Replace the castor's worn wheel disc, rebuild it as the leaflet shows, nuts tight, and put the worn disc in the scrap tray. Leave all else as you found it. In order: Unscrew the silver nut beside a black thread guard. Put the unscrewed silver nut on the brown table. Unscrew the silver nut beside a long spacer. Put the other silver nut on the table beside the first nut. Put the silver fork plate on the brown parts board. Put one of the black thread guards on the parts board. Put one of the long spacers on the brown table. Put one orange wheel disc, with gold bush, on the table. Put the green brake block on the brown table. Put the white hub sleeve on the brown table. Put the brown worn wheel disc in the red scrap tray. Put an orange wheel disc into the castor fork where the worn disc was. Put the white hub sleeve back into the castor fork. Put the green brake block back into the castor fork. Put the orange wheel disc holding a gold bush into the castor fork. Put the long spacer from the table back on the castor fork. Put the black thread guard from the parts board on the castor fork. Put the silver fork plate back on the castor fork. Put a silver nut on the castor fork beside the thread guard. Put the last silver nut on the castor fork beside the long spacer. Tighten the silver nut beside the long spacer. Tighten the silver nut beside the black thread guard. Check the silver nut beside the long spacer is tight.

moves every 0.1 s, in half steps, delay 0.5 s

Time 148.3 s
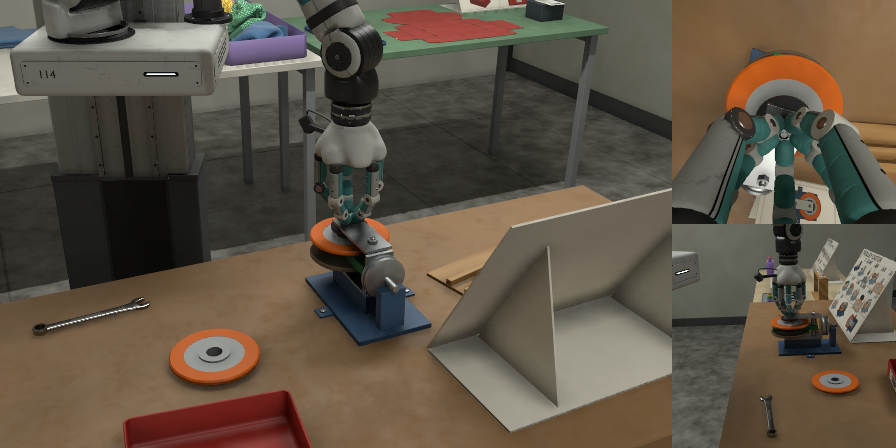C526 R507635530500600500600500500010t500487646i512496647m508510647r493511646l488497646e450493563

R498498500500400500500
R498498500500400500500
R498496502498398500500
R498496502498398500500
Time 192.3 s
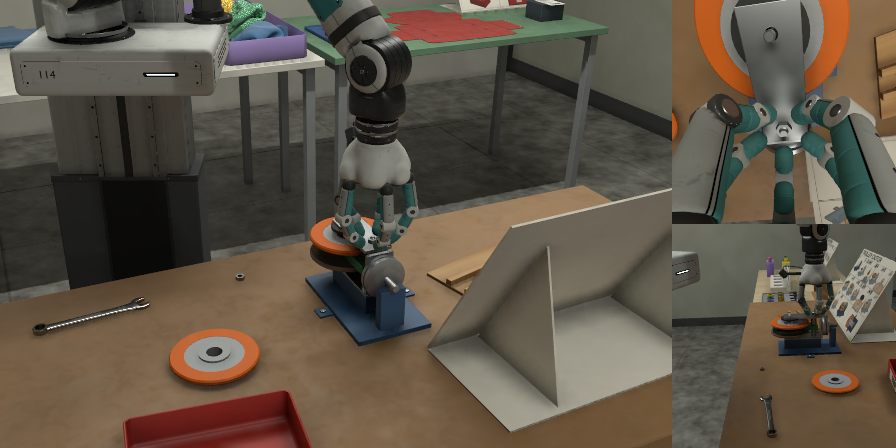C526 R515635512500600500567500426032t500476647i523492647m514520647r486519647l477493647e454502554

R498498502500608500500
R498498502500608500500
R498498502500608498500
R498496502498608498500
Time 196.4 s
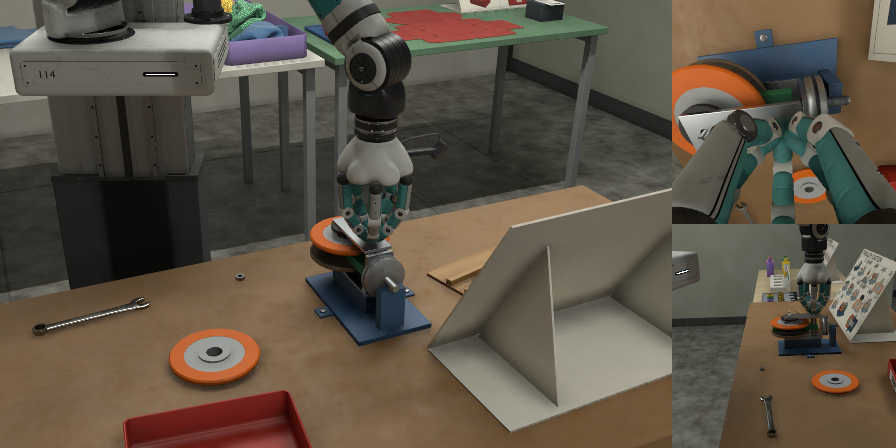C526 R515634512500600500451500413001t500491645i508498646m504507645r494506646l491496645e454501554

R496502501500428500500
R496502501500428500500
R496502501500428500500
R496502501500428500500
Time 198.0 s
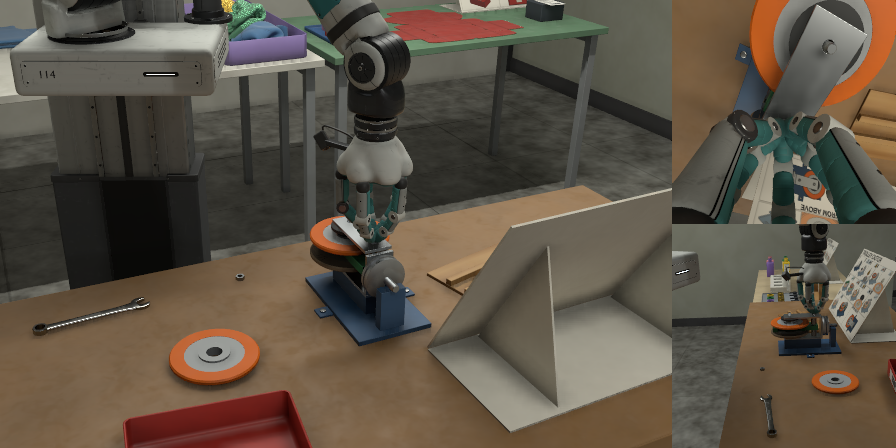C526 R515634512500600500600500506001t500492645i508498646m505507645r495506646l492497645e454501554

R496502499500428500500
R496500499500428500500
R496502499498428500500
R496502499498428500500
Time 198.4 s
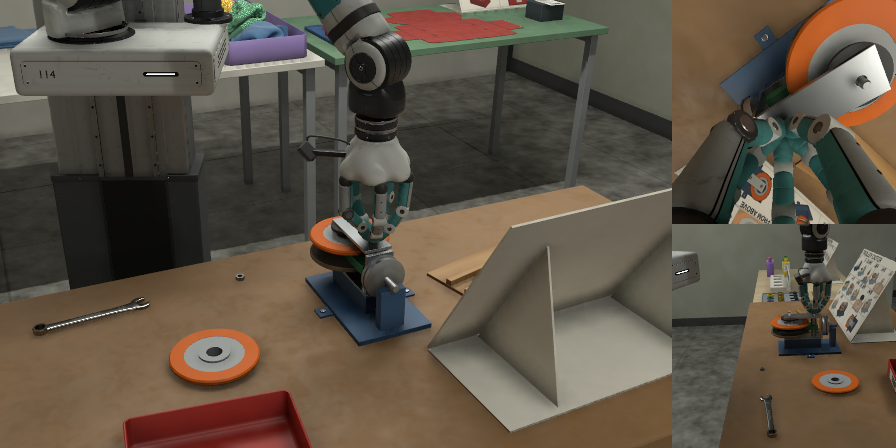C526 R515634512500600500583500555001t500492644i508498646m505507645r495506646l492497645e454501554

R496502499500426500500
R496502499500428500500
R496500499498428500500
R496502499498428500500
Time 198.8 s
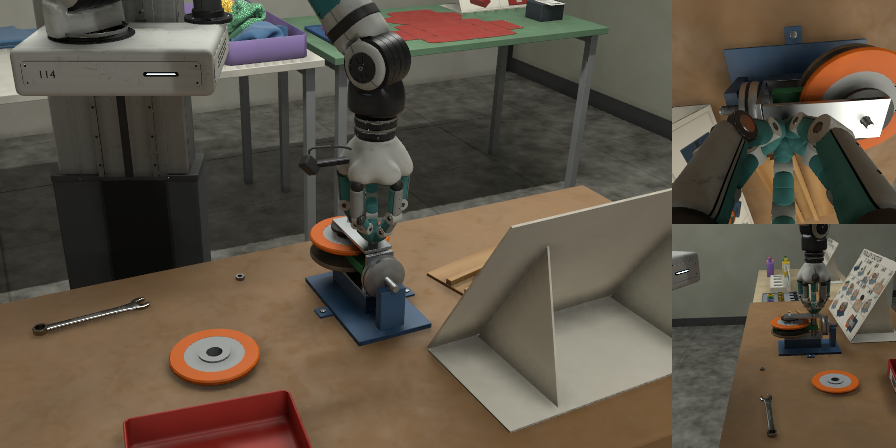C526 R515634512501600500544500590001t500492644i508498646m505507645r495506646l492497645e453501554

R498502500500428502500
R498502500500434502500
R496502499500446500500
R496502499500468498500
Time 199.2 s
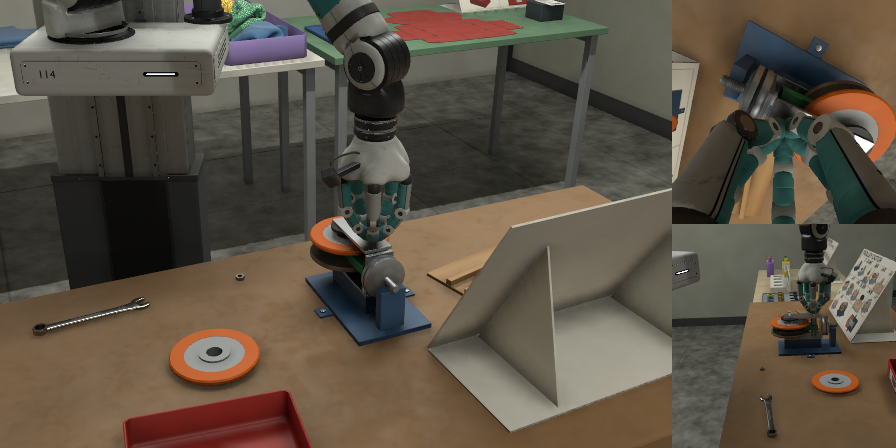C526 R515634512501600500492500600001t500492644i508498646m505507645r494506646l491497646e453501554

hold
R498502500498498500500
hold
hold
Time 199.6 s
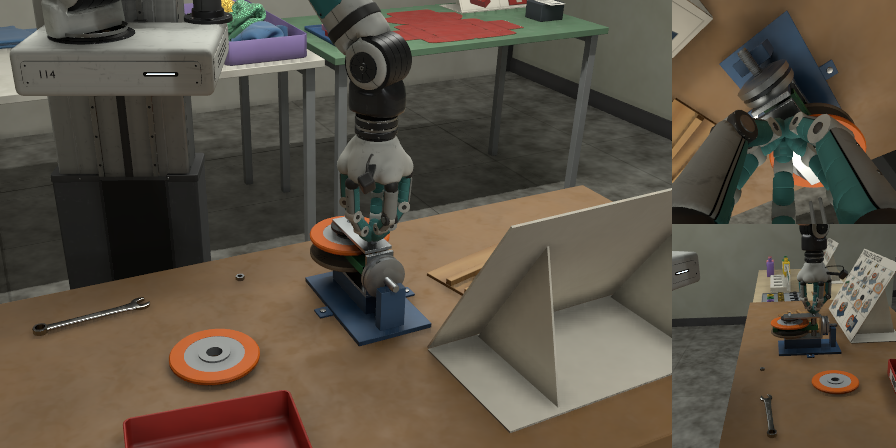C526 R515634512500600500447500585001t500492644i508498646m505507645r494506646l491497646e454501554

R498498502
hold
hold
hold
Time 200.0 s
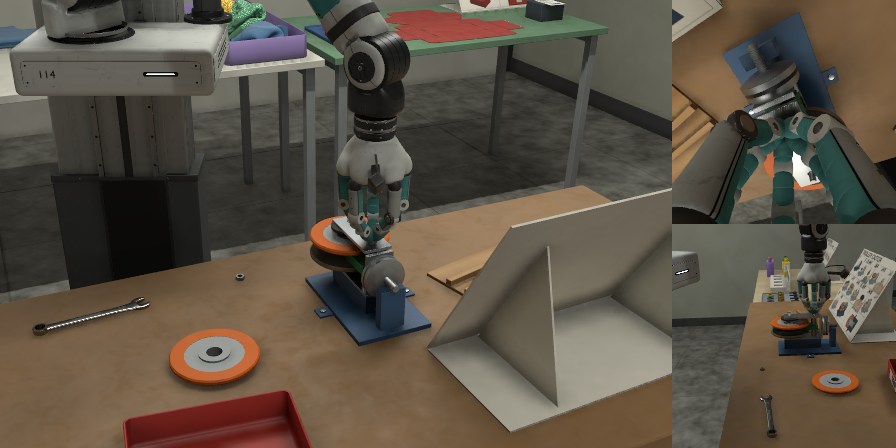C526 R515634512500600500443500582001t500492644i508498646m505507645r494506646l491497646e453501555

hold
Rt500500499i496501497m499497498r503497497l503502497
Rt500492501i506498499m504505500r497505499l494499499
Rt500485502i514495501m509511501r492512500l487496501
Rt500486502i515495502m509512502r492513501l486496502
R498498502
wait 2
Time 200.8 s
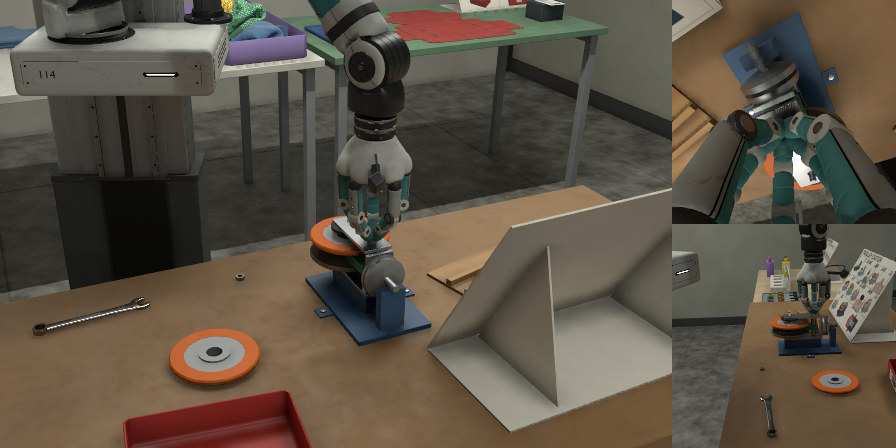C526 R515634512500600500443500582001t500491644i508498645m505507645r494507646l491497645e453501555

hold
R498498502500518500500
R496500499500542500500
R496500499500570500500
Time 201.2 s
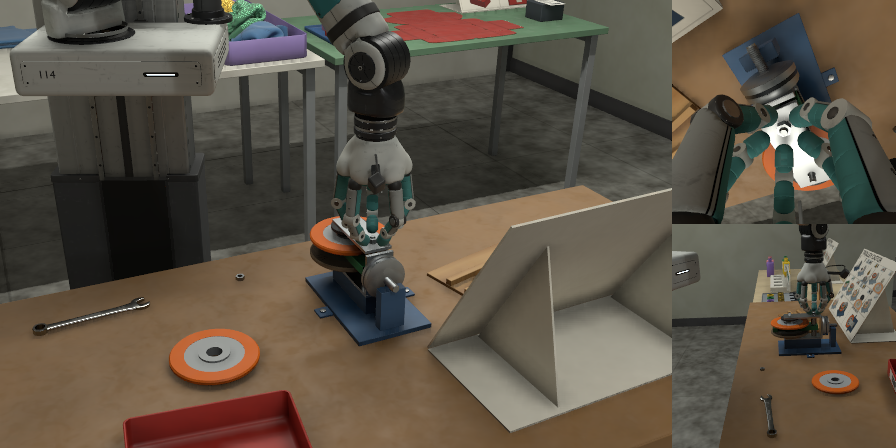C526 R515634512500600500443500582031t500476646i522493647m514519646r487519646l478493646e453501555

R498500500500592500500
R498500502500604500500
R497498504500606500500
R497498504500608500500
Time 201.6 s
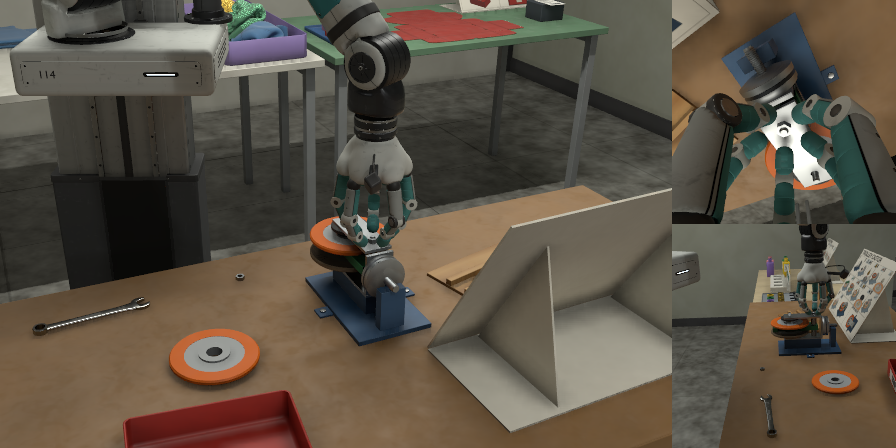C526 R515634512500600500455500589032t500476646i524492647m514520647r486520646l477492647e453501554

R498498502500608498500
R498498502500608498500
R499498504500608500500
R499498504500606500500
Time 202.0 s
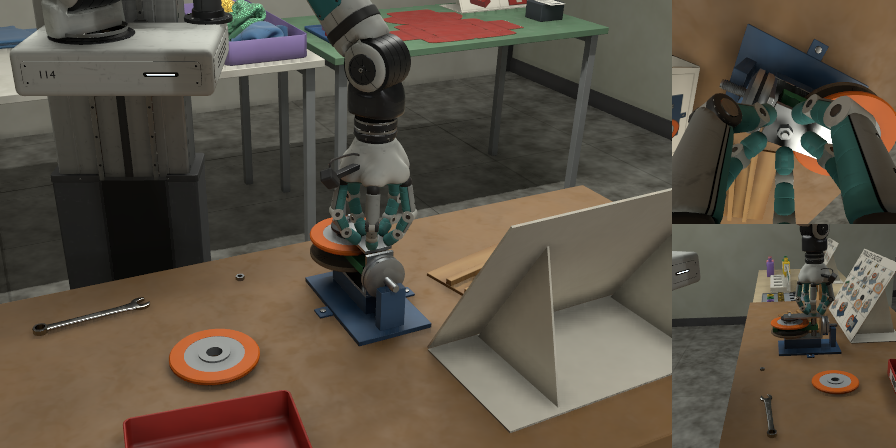C526 R515634511500600500526500596032t500476646i524492647m514520647r486520646l477492647e454501554

R500498502500606500500
R498498502500608500500
R496498501500608500500
R496498501500608498500
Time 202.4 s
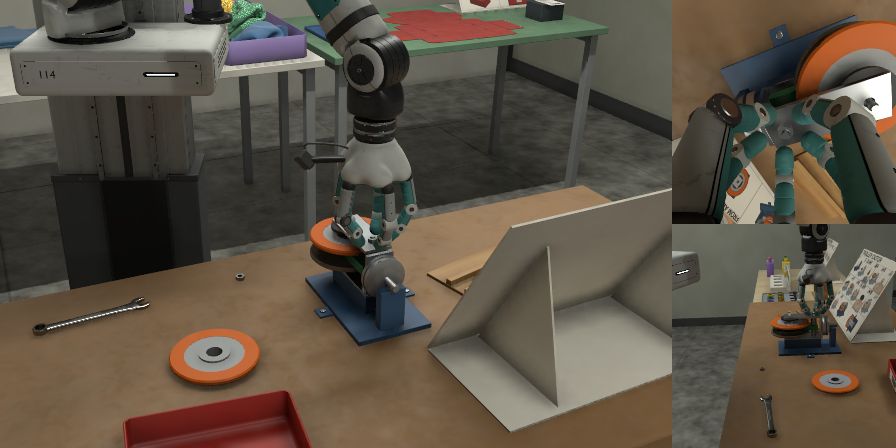C526 R515634512500600500588500548032t500476646i524492647m514520647r486520646l477492647e454501554

R498498502500608498500
R498500502500608500500
R500500502500606500500
R500498502500606500500
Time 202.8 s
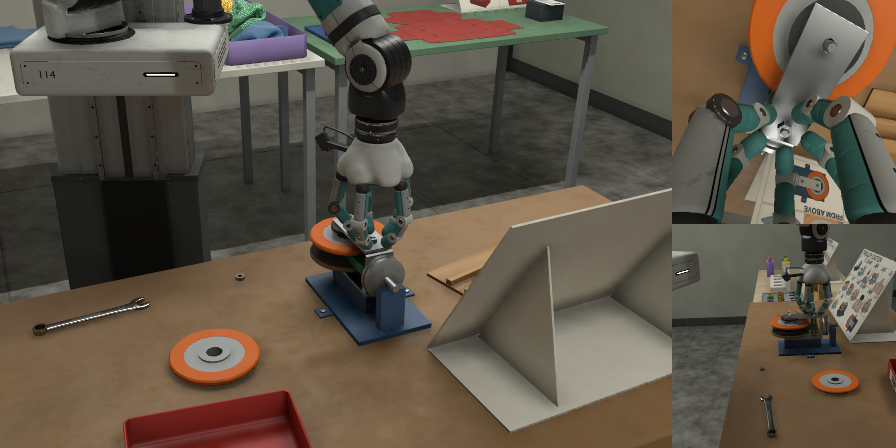C526 R515634512500600500596500471032t500476646i524492647m514520647r486520646l477492647e454502554

R497498504500608498500
R495500503500608498500
R496498501500608500500
R498498502500608500500
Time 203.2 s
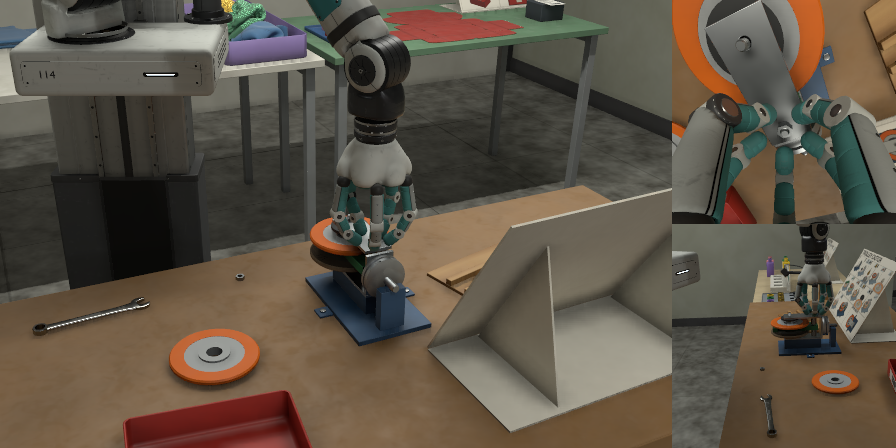C526 R515635512500600500546500411032t500476646i524492647m514520647r486520646l477492647e454502554

R498498502500608500500
R498500502500606500500
R498498502500606500500
R497498504500608500500
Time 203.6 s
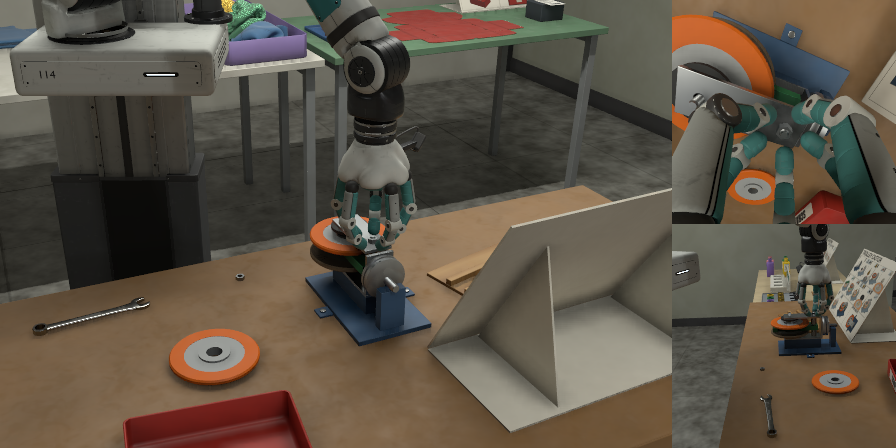C526 R515635512500600500468500405032t500476646i524492647m514520647r486520646l477492647e454502554

R497500504498606500500
R498500502498590500500
R498500502500568498500
R500500500500538498500
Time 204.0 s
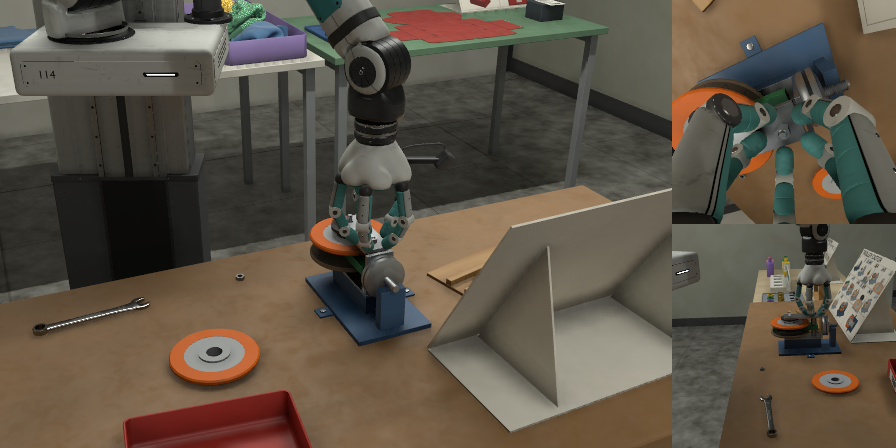C526 R515635512500600500410500457032t500476646i523492647m514519647r486520646l477493647e454502554

R498498502500514500500r499500501
R498498502
hold
Ri499501500m499499500r499499500l501500500
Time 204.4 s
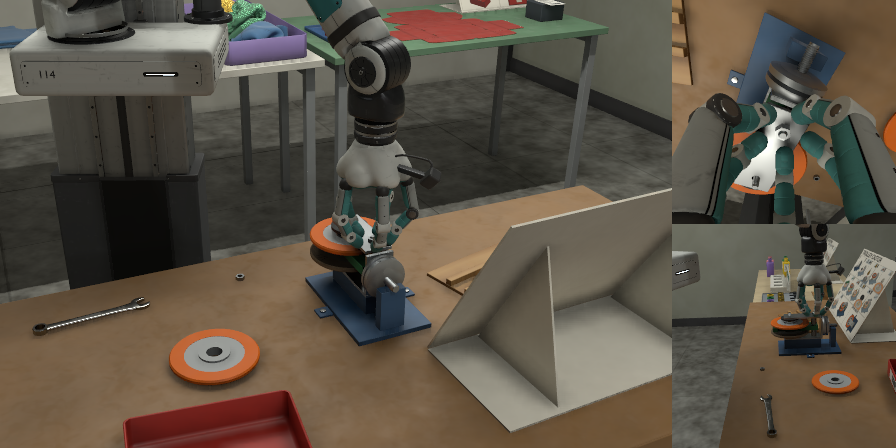C526 R515635512500600500402500521032t500476646i523492647m514519647r487520646l477493646e454502554

Rt500504500i495502500m497496500r502496500l504501500
Rl505501500
Rt500505500i494502500m497496500r503496500l505501500
Rt500504500i499500499m500500499r503496500l505502500
Rt500504500m500500499r503496500l505502500
Rt500505500r503496500l505502500
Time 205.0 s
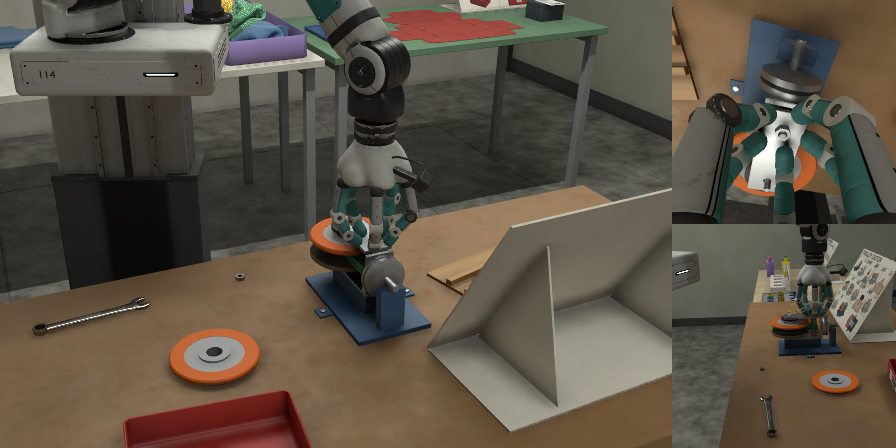C526 R515635512500600500404500528031t500476646i523493647m514519647r486519647l477493646e454502554

Rt500505500r503496500l505502500
Rt500505500r503496500l505502500
R498500502t500505500r500500499l500500499
Rt500502498i496502498m497496498r502496497l504501497
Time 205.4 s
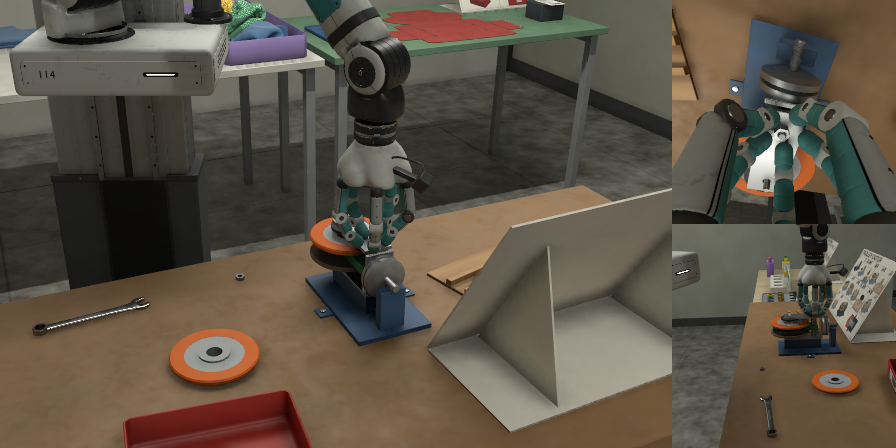C526 R515635511500600500404500527022t500482646i521493648m513518647r490514647l483494647e454502554

Rt500505496i491503496m495492496r505492495l509503495
Rt500505496i491503496m495492496r506490494l510503495
R496500499498482500500r505492495
R496500499498458500500m498498499l507503496
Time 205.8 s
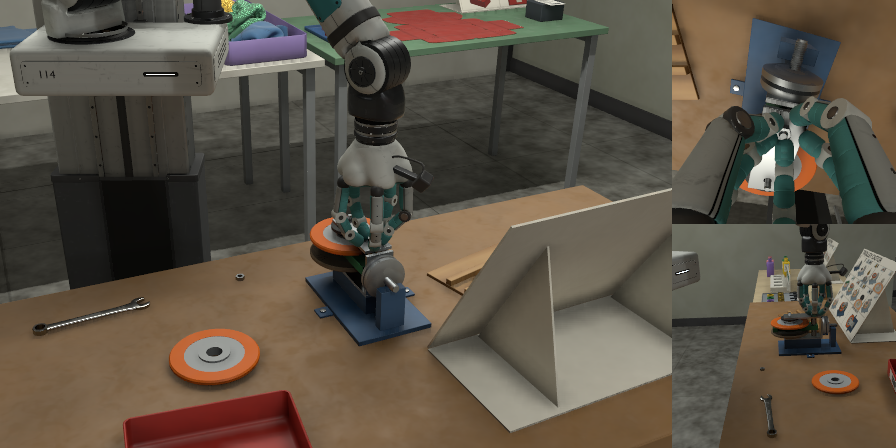C526 R515635512500600500404500527017t500487647i521493647m513518647r492512647l487496648e454502554

R496498499500430500500i498501499
R496498497500408500500
R496498497500396500500
R498498498500392500500
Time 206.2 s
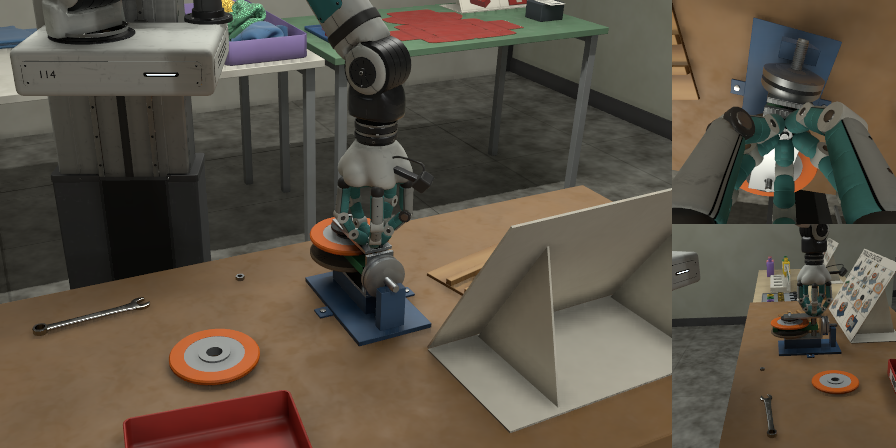C526 R516635512500600500403500526010t500488646i513496644m509511644r493510646l489496646e454502554

R498498498500390500500
R498496498498390500500r504493496l506505496
R498496498498390500500
R498496500500392500500
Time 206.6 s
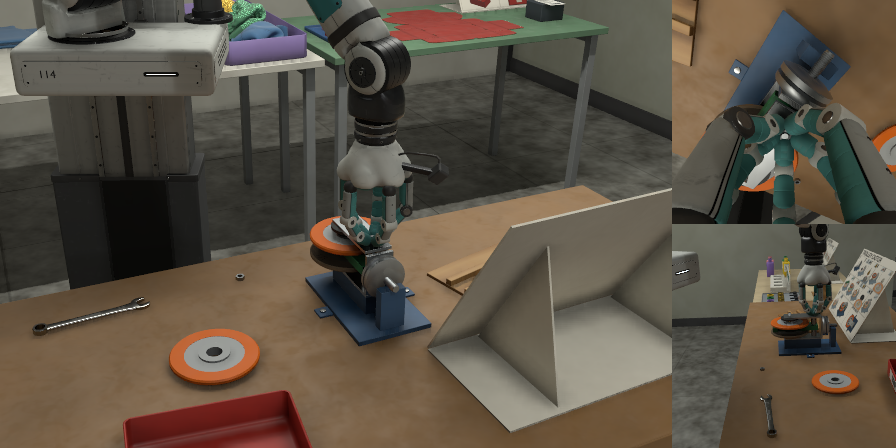C526 R515635512500600500404500471010t500488646i513496644m508511644r493510646l489496646e454502554

R498496500500392500500
R498498500500390500500i497500498m499498498
R498498500500392500500
R498498500500392500500
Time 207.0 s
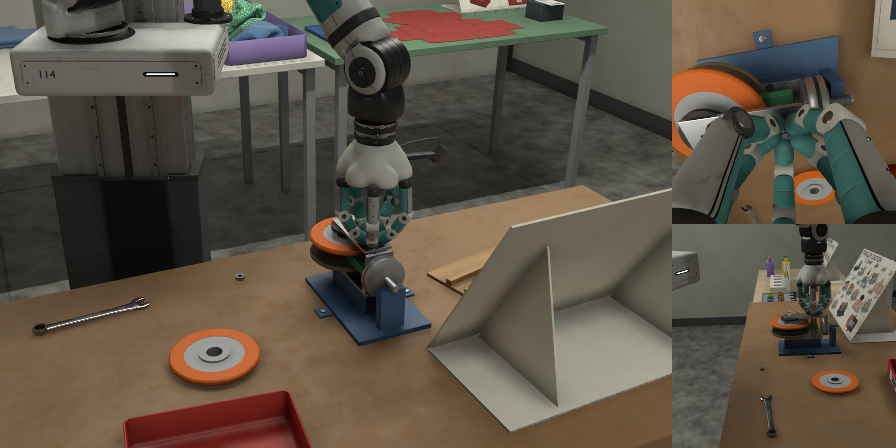C526 R515635512500600500454500411010t500488646i513496644m508511644r493510646l489496646e454502554

R500498502500392500500r504494496l505504497
R500498502500392500500
R500498502500392500500
R498498502500392500500
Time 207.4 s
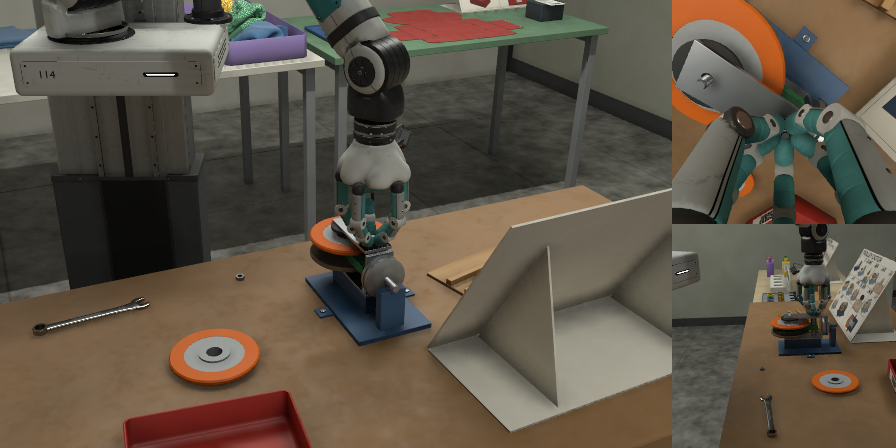C526 R515635512500600500532500405010t500488646i514495643m509511644r493510646l490496646e454502554

R497496504500394500500
R497496504500394500500
R497496504498392500500
R497496504498392500500
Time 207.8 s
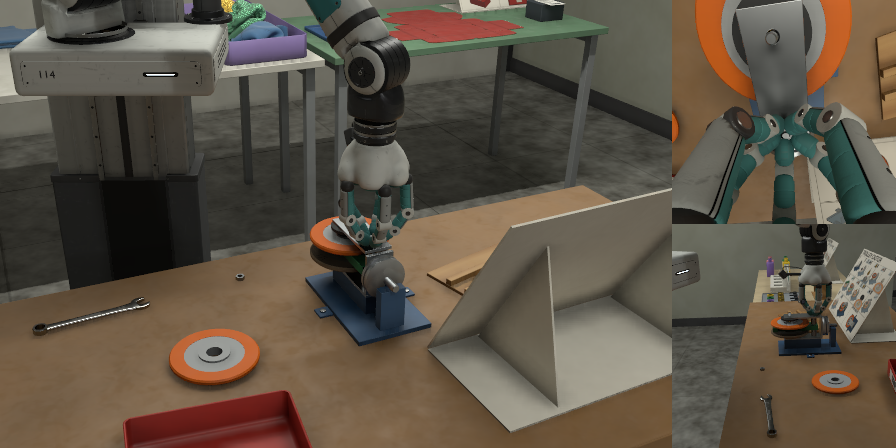C526 R515635512500600500590500457010t500488646i513495643m509511643r493510646l490496646e454502554

R497496504500392500500t500504498i498501499m497497498l505503497
R497498506500392500500
R497500506500392500500t500503498i499501500m499498499
R497500504500392502500t500502499i500500501m500499500r503494497l503502498
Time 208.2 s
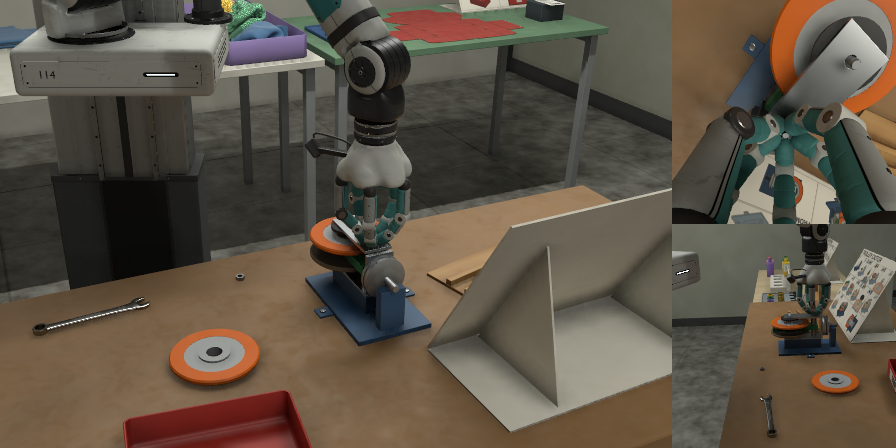C526 R515635511500600500594500535010t500488645i513495643m509512643r493510646l490497646e454502554

R495500503500392502500
R494500501500394500500m500500501r502495498l505502497
R494500501500410500500
R494500501500434500500
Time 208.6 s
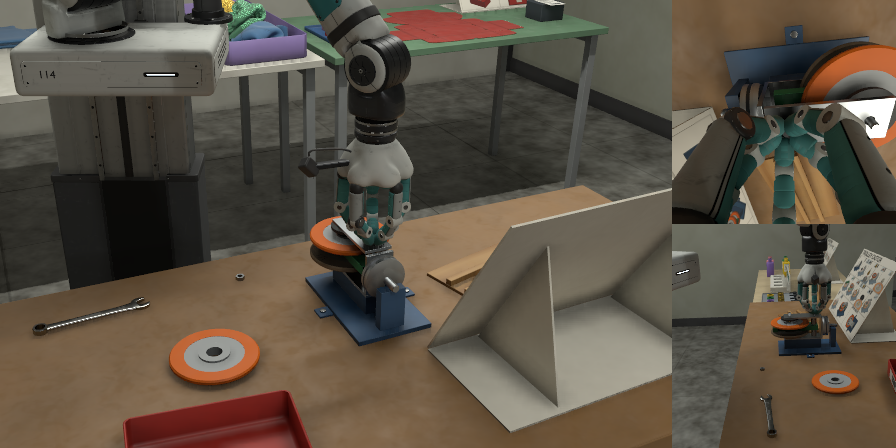C526 R516634511501600500540500592008t500489645i512496643m508510642r493510646l490497645e454501554

R494500501500462500500m500499500r504495497
Ri500500499
hold
R494502499500500500500r504496497
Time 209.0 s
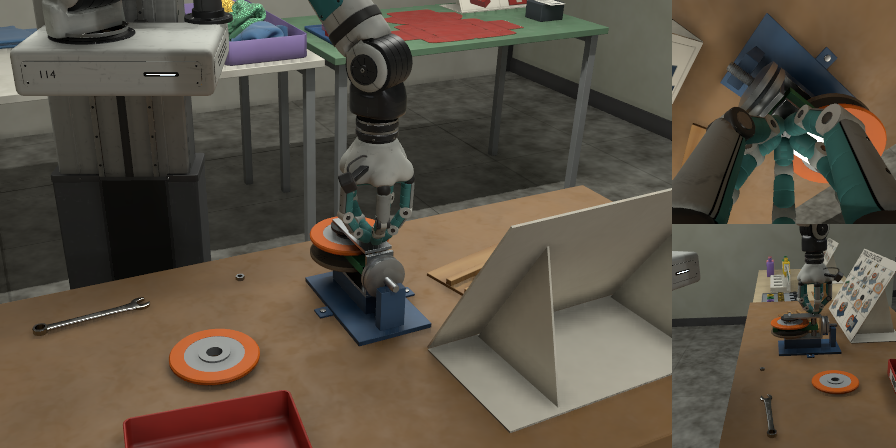C526 R516634512500600500464500593008t500489645i513496644m508511643r492510646l490496645e454502554

Rl505503497
hold
R498498502500500500500
hold
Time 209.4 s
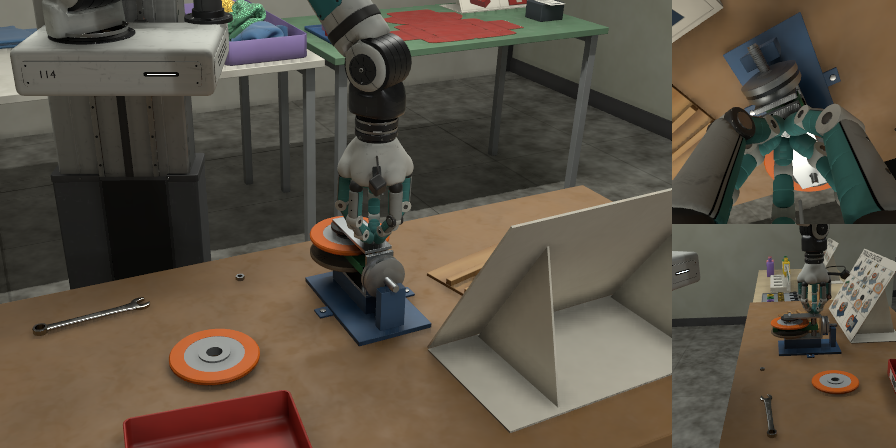C526 R516634512501600500443500582008t500489645i513496643m508511643r492509646l490496645e454501554

Rm500499499
Rt500503499i499500500r503495497
R498498502500500500500
hold
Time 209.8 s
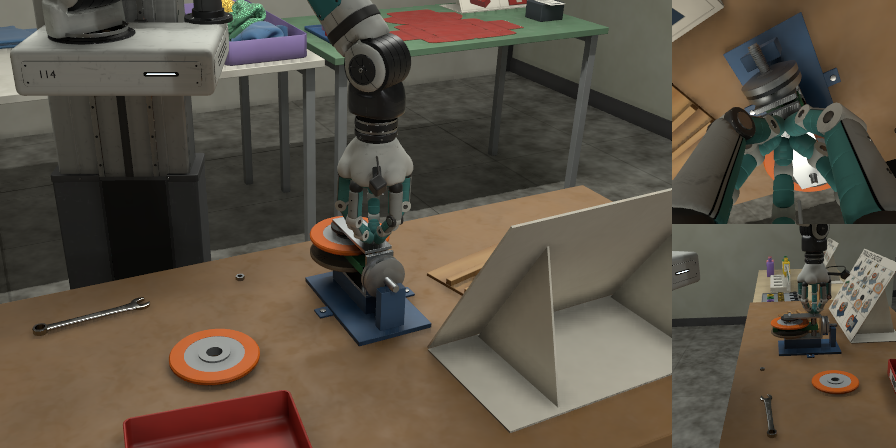C526 R516634512501600500442500582008t500489645i513496643m508511643r493510646l491496645e454501554

Rr504494497l505502498
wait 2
Rt500498500i502499502m501503502r500499499l499500500
Rt500496501i504498503m503504503r498502501l495499501
Rt500493501i508497503m505507503r496505501l492498501
Rt500493501i508497502m505507502r496506501l492498501
Rm504506501r496505500l494498501
Rt500494500i507498500m504506500r496505500l493498500
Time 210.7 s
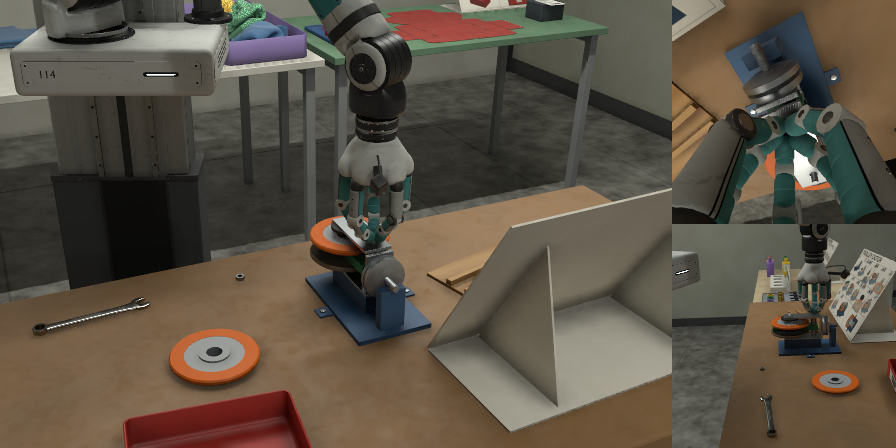C526 R516634512501600501442500581007t500489645i513496644m508511643r494509646l492496645e454501554

Rt500494500i506498500m504505500r496505500l493498500
Ri504499500m502503500l495499500
Ri501500500
Ri499500500m499499500
